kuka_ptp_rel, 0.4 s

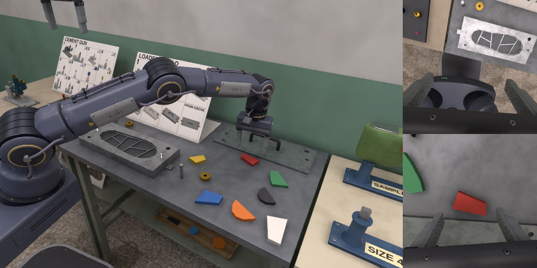R joints 41 59 0 30 -15 78 140, 514 -638 864, 0 0 -100, 0 100 0, 79. L joints -52 33 0 57 -13 106 50, 369 -69 1234, 0 0 -100, 0 -100 0, 110. Torso joints 505. Base. Camera -255 -764 1391, 78 32 -53, 39 -92 1

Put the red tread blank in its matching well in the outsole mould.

R: PTP_REL {A1 -0.14, A2 1.19, A3 -0.13, A4 -2.40, A5 0.23, A6 1.45, A7 1.17}
